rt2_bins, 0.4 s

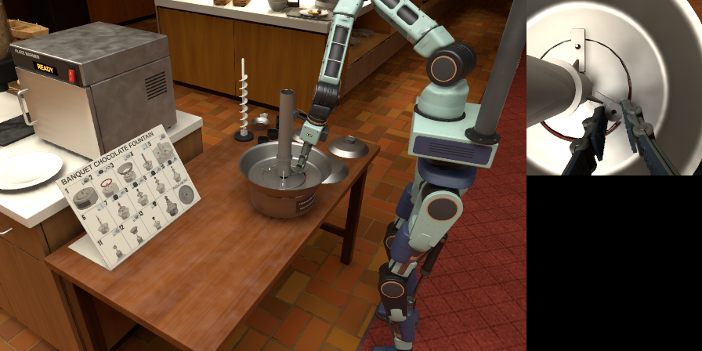R 434 63 141, 22 -2 -97, -3 -100 1, 23. Base. Camera 151 1313 923, 27 -80 -54, -95 -33 1

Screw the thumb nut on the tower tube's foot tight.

0 128 128 128 128 129 127 185 128 128 128
